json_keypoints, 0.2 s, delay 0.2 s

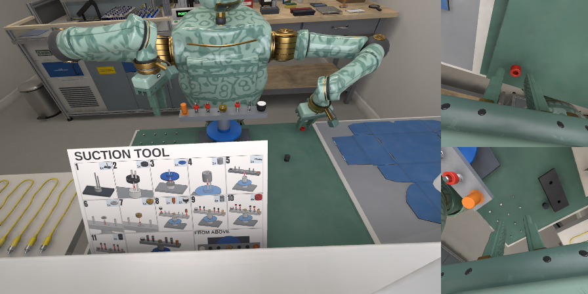R 419 -202 211, 0 -1 -100, 94 -34 0, 30. L 324 312 37, -33 -6 -94, 18 -98 0, 34. Base. Camera 986 -5 577, -72 -2 -70, 2 100 -5
{"right": {"points": [419.5, -201.0, 331.4, 396.0, -193.6, 211.3, 442.8, -210.3, 211.4]}, "left": {"points": [363.0, 319.5, 150.1, 328.5, 285.4, 37.1, 318.9, 338.4, 36.8]}, "base": [0.0, 0.0, 0.000]}

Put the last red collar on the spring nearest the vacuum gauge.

{"right": {"points": [419.7, -201.1, 331.3, 396.2, -193.6, 211.2, 442.9, -210.3, 211.3]}, "left": {"points": [363.2, 319.7, 141.7, 328.9, 285.5, 28.6, 319.4, 338.5, 28.3]}}
